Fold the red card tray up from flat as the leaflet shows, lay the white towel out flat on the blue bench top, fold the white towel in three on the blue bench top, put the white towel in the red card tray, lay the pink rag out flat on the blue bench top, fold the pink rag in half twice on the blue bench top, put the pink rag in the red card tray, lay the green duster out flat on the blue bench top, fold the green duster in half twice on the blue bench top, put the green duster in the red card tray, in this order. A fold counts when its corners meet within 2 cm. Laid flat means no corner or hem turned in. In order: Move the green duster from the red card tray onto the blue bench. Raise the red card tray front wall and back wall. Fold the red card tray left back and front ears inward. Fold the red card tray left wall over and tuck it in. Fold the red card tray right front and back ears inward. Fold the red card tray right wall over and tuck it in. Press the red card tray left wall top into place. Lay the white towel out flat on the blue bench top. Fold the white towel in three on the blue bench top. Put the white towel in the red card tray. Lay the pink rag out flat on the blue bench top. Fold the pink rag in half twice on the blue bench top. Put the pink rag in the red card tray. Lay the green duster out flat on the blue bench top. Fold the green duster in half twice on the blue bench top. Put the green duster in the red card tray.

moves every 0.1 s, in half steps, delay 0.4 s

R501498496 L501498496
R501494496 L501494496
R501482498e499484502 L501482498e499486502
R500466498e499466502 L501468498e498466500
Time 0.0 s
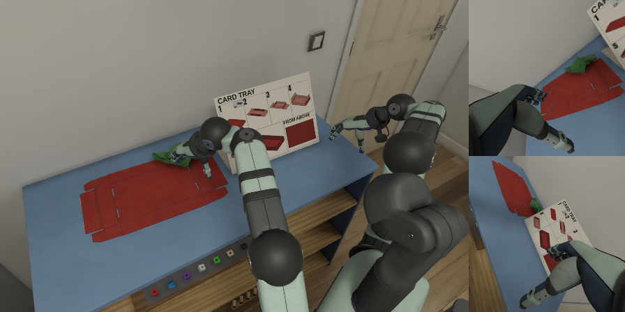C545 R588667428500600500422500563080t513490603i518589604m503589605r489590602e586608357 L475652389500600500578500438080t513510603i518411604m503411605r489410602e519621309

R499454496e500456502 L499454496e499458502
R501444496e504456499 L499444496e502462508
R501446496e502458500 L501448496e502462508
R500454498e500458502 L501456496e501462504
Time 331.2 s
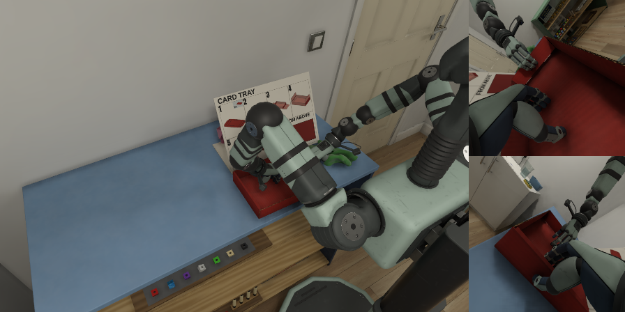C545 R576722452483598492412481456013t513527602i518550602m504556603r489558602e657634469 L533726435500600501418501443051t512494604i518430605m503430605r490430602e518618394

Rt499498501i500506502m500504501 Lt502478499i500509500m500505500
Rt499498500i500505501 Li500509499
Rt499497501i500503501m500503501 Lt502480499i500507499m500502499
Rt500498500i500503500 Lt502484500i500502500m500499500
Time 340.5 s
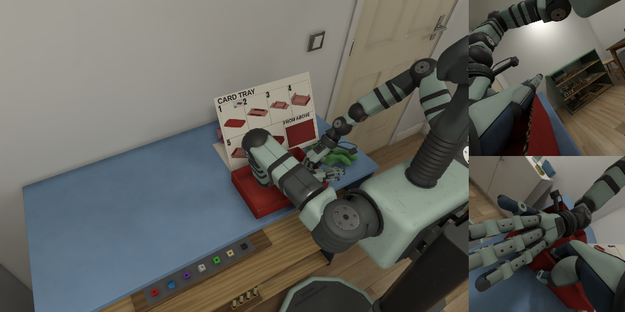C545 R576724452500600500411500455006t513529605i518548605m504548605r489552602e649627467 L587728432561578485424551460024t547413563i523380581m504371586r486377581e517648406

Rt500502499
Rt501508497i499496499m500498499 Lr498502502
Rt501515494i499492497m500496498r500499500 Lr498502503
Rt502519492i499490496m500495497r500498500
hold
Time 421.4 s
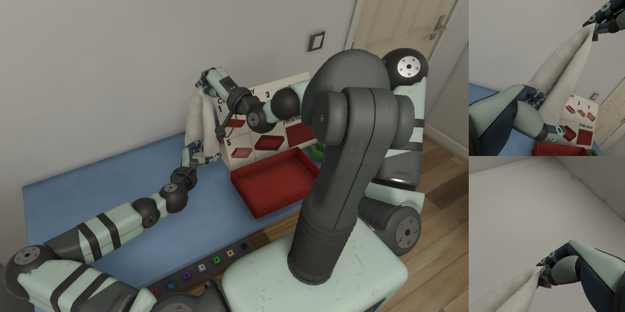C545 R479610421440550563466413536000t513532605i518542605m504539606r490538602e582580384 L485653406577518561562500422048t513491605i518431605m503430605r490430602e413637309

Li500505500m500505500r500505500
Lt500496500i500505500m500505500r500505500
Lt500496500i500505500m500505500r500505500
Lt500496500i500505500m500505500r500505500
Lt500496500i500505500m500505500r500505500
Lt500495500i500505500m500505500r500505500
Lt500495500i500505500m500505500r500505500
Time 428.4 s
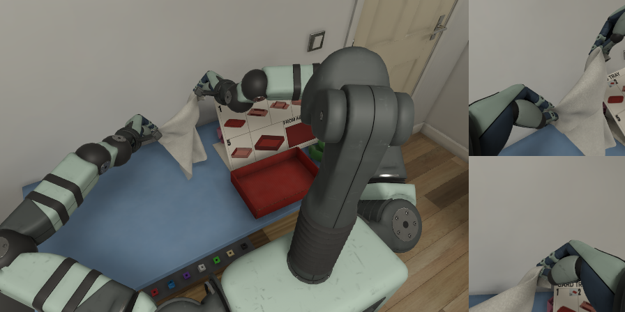C545 R473629441433568529507467594000t513533605i518542605m504539606r490538602e569590394 L443645417538577552543535417000t513466605i518457606m504462605r490462602e414614304

R494516508481506507500 L480486511497500519500
R494514508483506506500 L482486511498500517500
R493514506485506506500 L484486510498500515500
R495516503485504506500 L485488508498502515500
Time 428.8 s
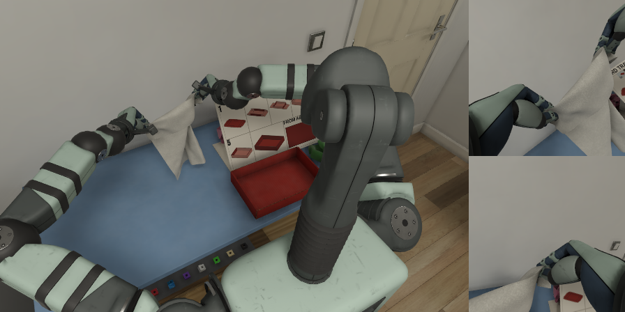C545 R471633443431568522514482597000t513533605i518542606m504539606r490538602e566593395 L436643420526583549537539415000t513466605i518457606m504462605r490462602e416610307

R497514505487504505500 L485488508498502515500
R500510506491504504500 L489490507499500511500
R500506502495502503500 L495494503500500506500
hold
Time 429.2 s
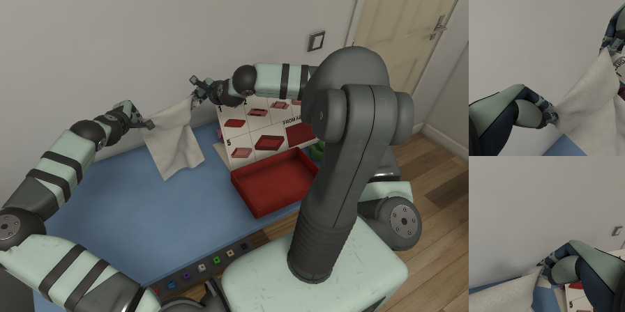C545 R469637445428568517518495598000t513533605i518542606m504539606r490538602e564596396 L432640423516587548531541414000t513466605i518457606m504462605r490462602e418607309

R503498497
hold
hold
hold
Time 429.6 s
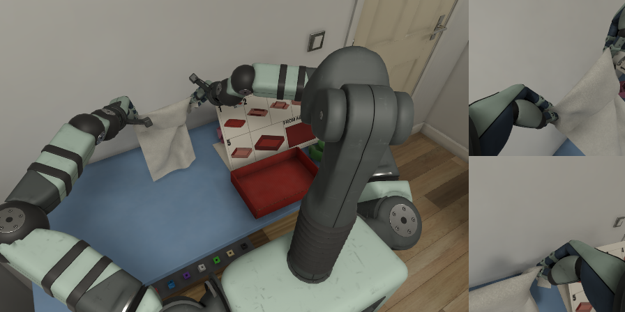C545 R469639446427567515520500598000t513533605i518542606m504539606r490538602e563597397 L430639424511588547529542414000t513466605i518457606m504462605r490462602e419606310

hold
hold
hold
hold
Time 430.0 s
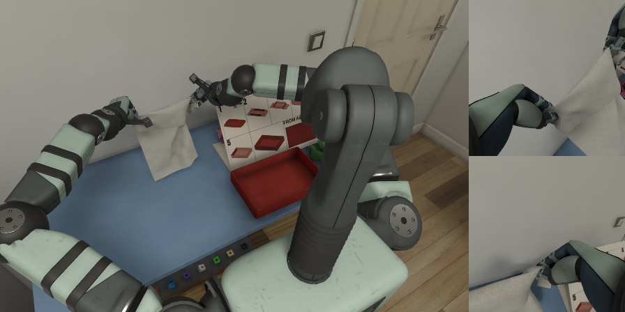C545 R469639446427567515520500598000t513533605i518542606m504539606r490538602e563597397 L430639424512588547529542414000t513466605i518457606m504462605r490462602e419606310

hold
hold
hold
hold
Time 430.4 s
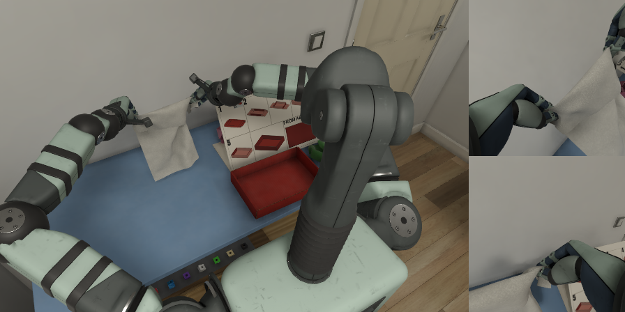C545 R469639446427567515520500598000t513533605i518542606m504539606r490538602e563597397 L430639424512588547529542414000t513466605i518457606m504462605r490462602e419606310

hold
hold
hold
hold
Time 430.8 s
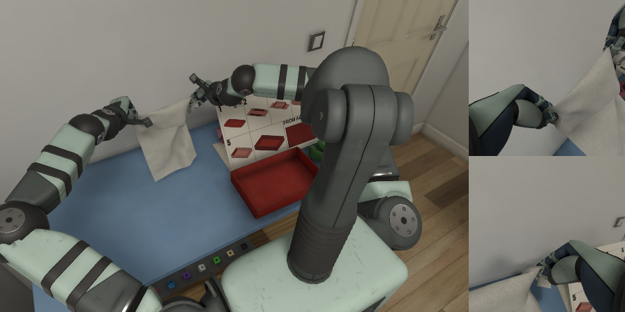C545 R469639446427567515520500598000t513533605i518542606m504539606r490538602e563597397 L430639424512588547529542414000t513466605i518457606m504462605r490462602e419606310

hold
hold
hold
hold
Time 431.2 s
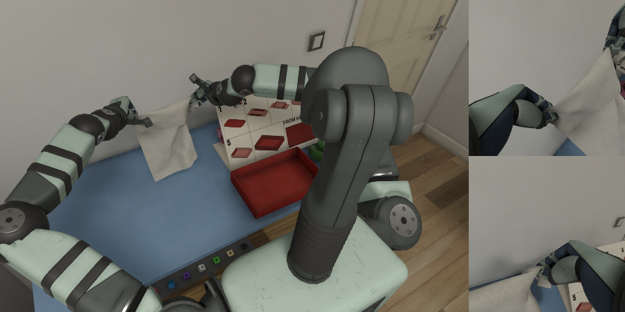C545 R469639446427567515520500598000t513533605i518542606m504539606r490538602e563597397 L430639424512588547529542414000t513466605i518457606m504462605r490462602e419606310

hold
hold
hold
hold
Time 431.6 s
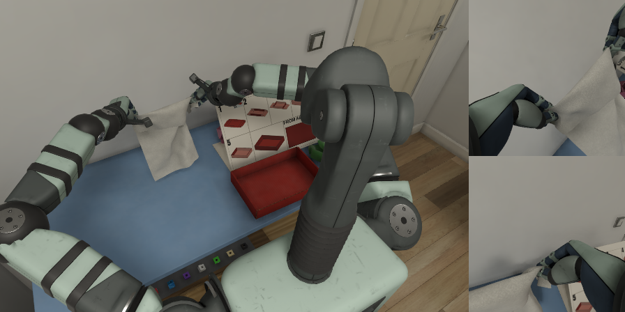C545 R469639446427567515520500598000t513533605i518542606m504539606r490538602e563597397 L430639424512588547529542414000t513466605i518457606m504462605r490462602e419606310

hold
hold
hold
R517504477502498491500e502500501 L517502479
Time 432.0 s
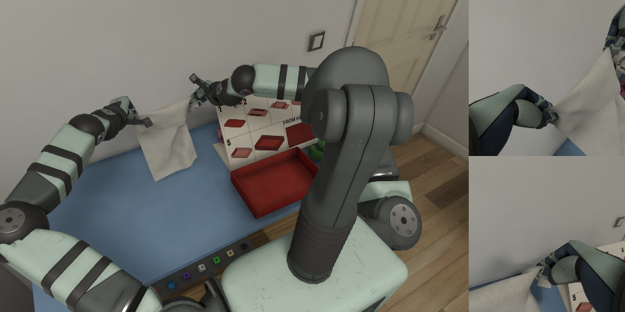C545 R469639446427567515520500598000t513533605i518542606m504539606r490538602e563597397 L430639424512588547529542414000t513466605i518457606m504462605r490462602e419606310

R530508455503494481500 L533506459498500500500
R535506442505494478500 L536506448498502499500
R534506440505494478500 L536506446498502499500e489506472
R531508445503494479500 L534510446496502499500
R531510449502494477500 L533510450
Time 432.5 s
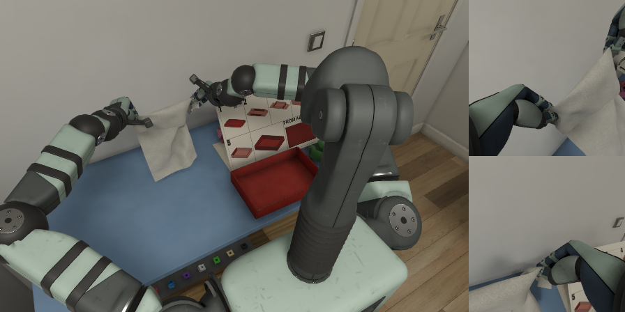C545 R471640443430570514518498598000t513533605i518542606m504539606r490538602e565596397 L432640421512588547529542414000t513466605i518457606m504462605r490462602e418606307

R529510450502494477500e494468477 L533510452
R530510447503494479500e491456465 L537512451496500499500
R534508446505494478500e493450456 L538508447496502499500
R537506450505494478500e495452454 L538508445
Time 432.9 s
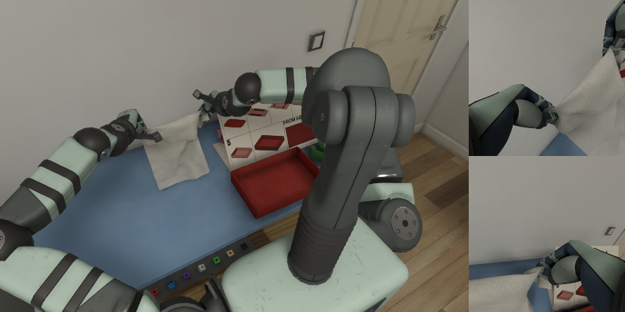C545 R478642431442580514513493599000t513533605i518542606m504539606r490538602e566591394 L439642410513589545528540413000t513466605i518457606m504462605r490462602e415606300

R539508449504494476500 L538510445498502499500
R539510449502494477500e495468464 L538510447496502499500
R537510450503494479500e494466458 L538512447
R535510450503494479500 L538512447496500499500
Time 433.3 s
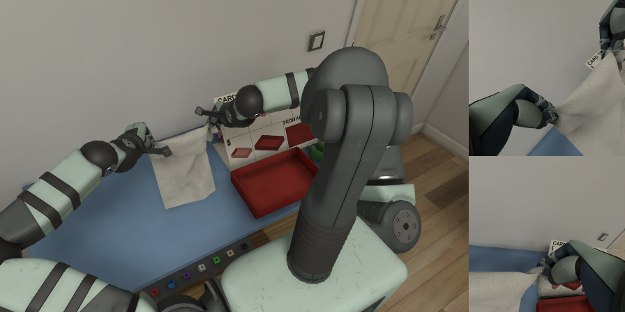C545 R485645420456588514507488599000t513533605i518543606m504539606r490538602e565580384 L447645399514589543528538412000t513466605i518457606m504462605r490462602e414606294

R534512448504494476500e486476462 L538510447
R533512450503494479500e484472452 L535508452498502500500
R521506470501496487500 L521504470498502500500
R510502489
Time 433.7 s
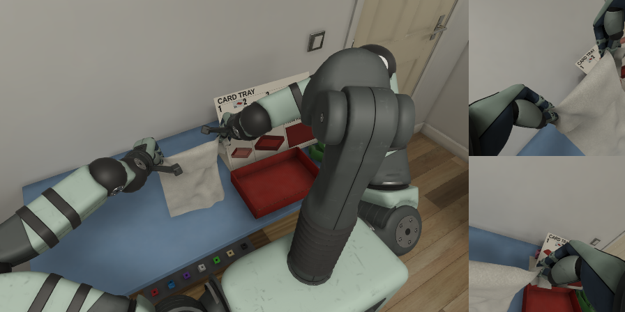C545 R493647409470594515500484599000t513533605i519543606m504539606r490538602e563573376 L454648387515590541527536411000t513466605i518457606m504462605r490462602e414605290

hold
L503500503
R502498501500500500500
hold
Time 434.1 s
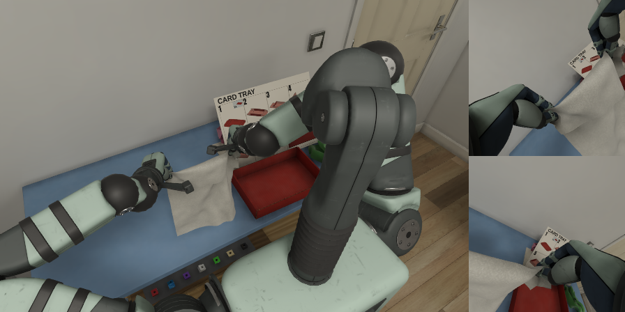C545 R499649400481597516494482598000t513533605i519543606m504539606r490538602e561569369 L460649379515591539527535410000t513466605i518457606m504462605r490462602e414603288

L507496494
hold
L506498499
hold
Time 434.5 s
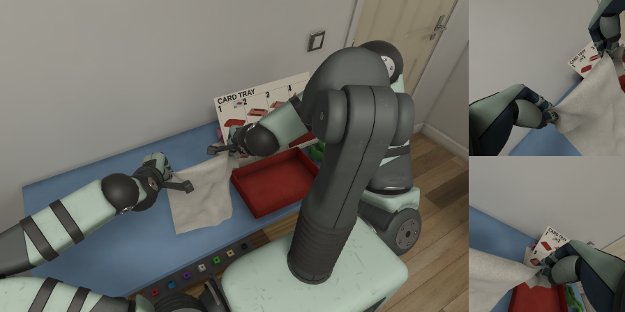C545 R499649401481597516494483598000t513533605i519543606m504539606r490538602e561569369 L460649379515591539527534410000t513466605i518457606m504462605r490462602e415603288

hold
hold
hold
hold
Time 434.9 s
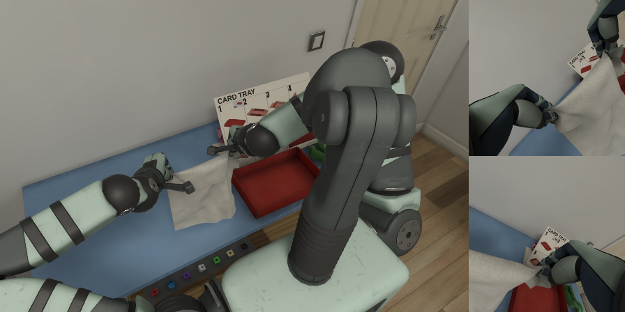C545 R499649401481597516494483598000t513533605i519543606m504539606r490538602e561569369 L460649379515591539527534410000t513466605i518457606m504462605r490462602e415603288

hold
hold
hold
hold
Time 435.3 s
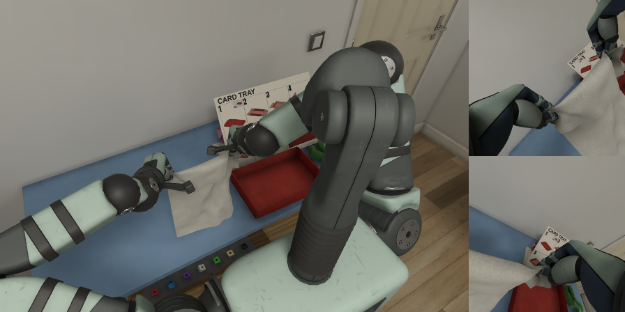C545 R499649401481597516494483598000t513533605i519543606m504539606r490538602e561569369 L460649379515591539527534410000t513466605i518457606m504462605r490462602e415603288

hold
hold
hold
hold
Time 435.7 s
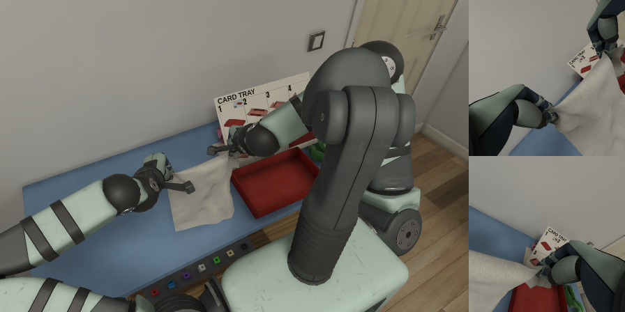C545 R499649401481597516494483598000t513533605i519543606m504539606r490538602e561569369 L460649379515591539527534410000t513466605i518457606m504462605r490462602e415603288

hold
hold
hold
hold
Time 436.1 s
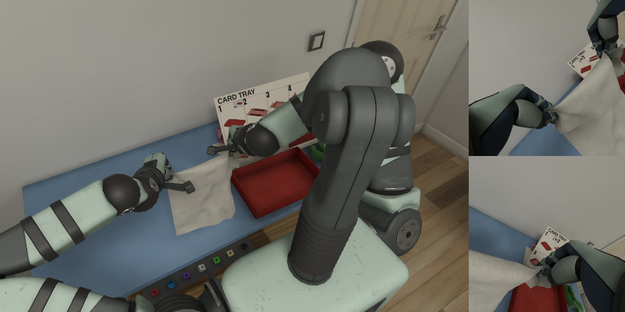C545 R499649401481597516494483598000t513533605i519543606m504539606r490538602e561569369 L460649379515591539527534410000t513466605i518457606m504462605r490462602e415603288

hold
hold
hold
hold
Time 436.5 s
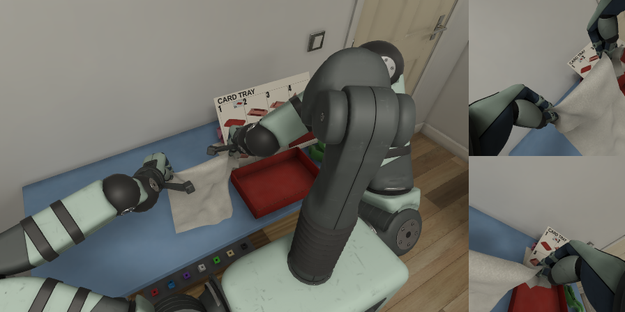C545 R499649401481597516494483598000t513533605i519543606m504539606r490538602e561569369 L460649379515591539527534410000t513466605i518457606m504462605r490462602e415603288

hold
hold
hold
hold
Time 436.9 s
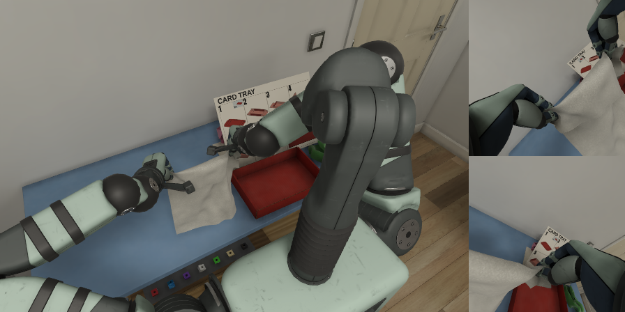C545 R499649401481597516494483598000t513533605i519543606m504539606r490538602e561569369 L460649379515591539527534410000t513466605i518457606m504462605r490462602e415603288

hold
hold
hold
hold
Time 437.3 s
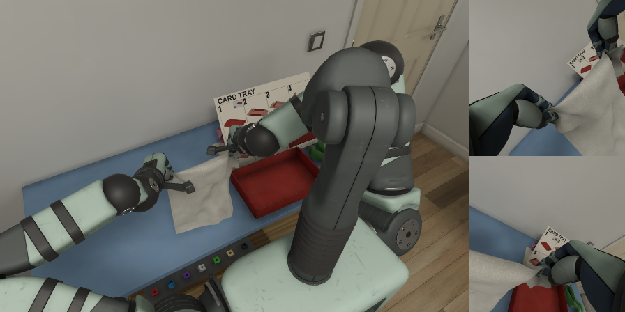C545 R499649401481597516494483598000t513533605i519543606m504539606r490538602e561569369 L460649379515591539527534410000t513466605i518457606m504462605r490462602e415603288

hold
hold
hold
R500518498498508507500 L498516499498502499500
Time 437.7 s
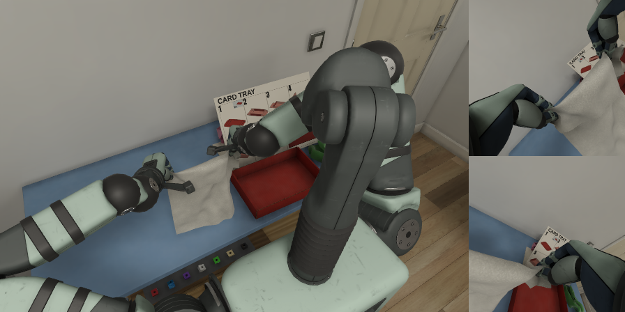C545 R499649401481597516494483598000t513533605i519543606m504539606r490538602e561569369 L460649379515591539527534410000t513466605i518457606m504462605r490462602e415603288

R495536497495518514500 L494534500493504498500
R491544498494522516500 L490544500491504498500
R489544499494520516500 L490542500494504500500
R491542496494520516500 L489538499494506500500
R490536494494520516500 L488534495493506498500t505462475
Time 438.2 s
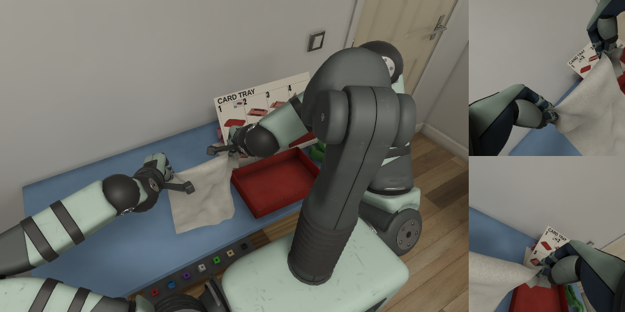C545 R499652401479596515499484599000t513533605i519543606m504539606r490538602e558571370 L460652379516591538526533409000t513466605i518457606m504462605r490462602e414605288

R484530494497512513500 L482528492495504497500e489534482
R477528491501502512500 L473526492496504499500
R471524491503498512500 L465522492
R468520489503500512500 L462520489496502501500
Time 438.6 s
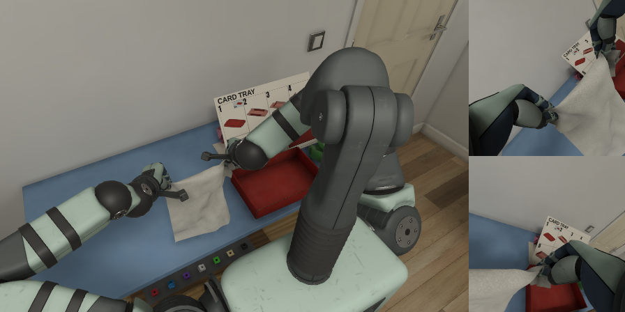C545 R495662401470594515516490598000t513533605i519543606m504539606r490538602e550575372 L457661379519593531523527406000t513466605i518457606m504462605r490462602e412611287

R464516488503500512500 L462518489496504499500
R462514489503498512500 L463516491498504499500
R462516489501498512500 L461514493498504499500
R463516491501498512500 L463514493496504501500
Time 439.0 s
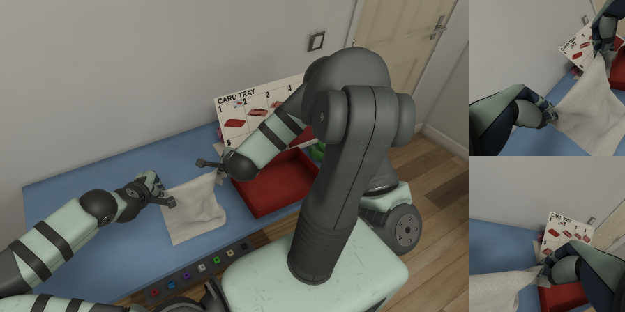C545 R489668399462591516520491598000t513533605i519543606m504539606r490538602e542579372 L450667377520594528521524405000t513466604i518457606m504462605r490462602e410617280

R463514493502496508500 L463514493496502501500
R464512495501496506500 L465514492498502500500
R462512495501494506500 L465514492498502500500
R462510495502494508500 L463514491498502500500
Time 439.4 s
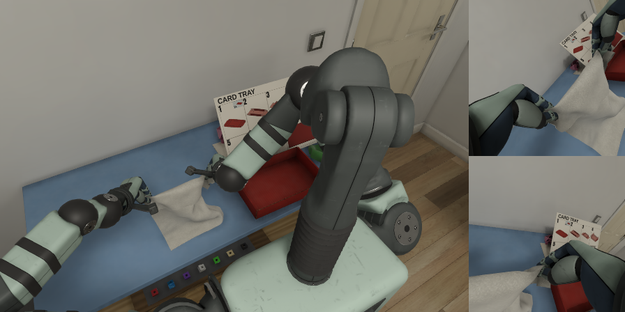C545 R480671397454587517520492598000t513533605i519543606m504539606r490538602e534584371 L441670375522594525518521404000t513466604i518457606m504462605r490462602e410621275

R462510495501494506500 L461512493498502499500
R460510496501494506500 L459512494498502499500
R460512496500492506500e485534514 L458512496498502500500
R466512496500494506500e489538523 L463510499498502500500
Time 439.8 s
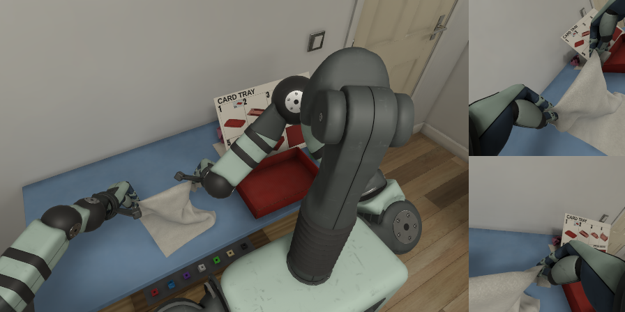C545 R470674396449585516516491598000t513533605i519543606m504539606r490538602e529588370 L432674374522595523517519403000t513466604i518457606m504462605r490462602e410624271

R481506499 L480504501498502500500
R496500499500498502500
L503498497
R505498497
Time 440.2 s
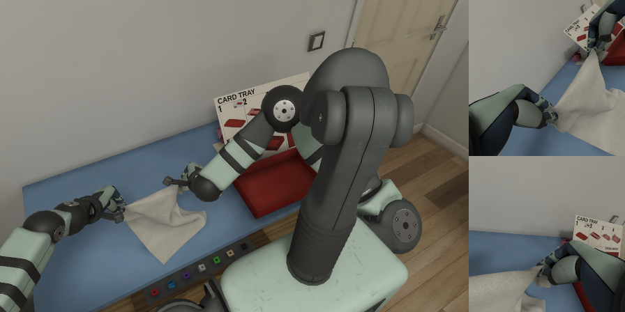C545 R461677395445582514512492599000t513533605i519543606m504539606r490538602e526594372 L422677373523595521515518403000t513466604i518457606m504462605r490462602e410625270

hold
hold
hold
hold
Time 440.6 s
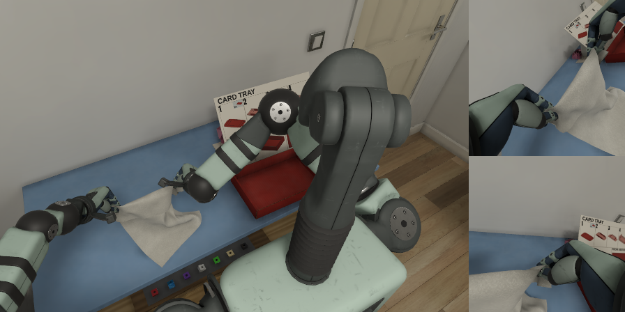C545 R459677395444582513511491599000t513533605i519543606m504539606r490538602e525595372 L420678373523595520515517403000t513466604i518457606m504462605r490462602e410625270

hold
R502500501 L502498501
R494508518502498501500 L496506516500498500500
R486516534 L485516533500496502500
